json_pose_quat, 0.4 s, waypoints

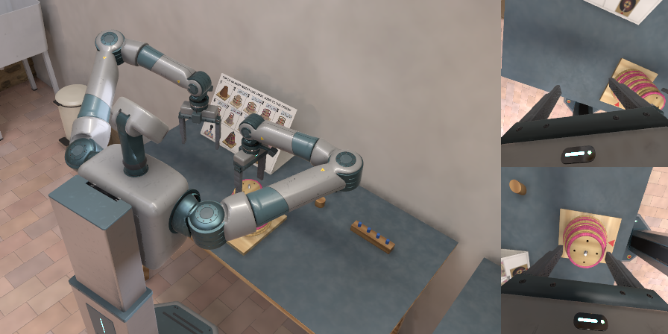R 449 -134 198, 0 0 -100, -99 15 0, 106. L 484 114 248, 0 0 -100, 36 -93 0, 120. Base. Camera -625 -791 1410, 64 39 -67, 55 -83 4
{"right": {"position": [0.449, -0.134, 0.198], "rotation": [0.000, -0.652, 0.758, -0.002], "gripper": 0.106}, "left": {"position": [0.484, 0.114, 0.248], "rotation": [0.000, -0.983, -0.184, 0.001], "gripper": 0.120}, "base": [0.000, 0.000, 0.000]}

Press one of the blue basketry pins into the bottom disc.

{"right": {"position": [0.493, -0.215, 0.210], "rotation": [-0.002, -0.652, 0.758, 0.000], "gripper": 0.067}, "left": {"position": [0.484, 0.115, 0.248]}}
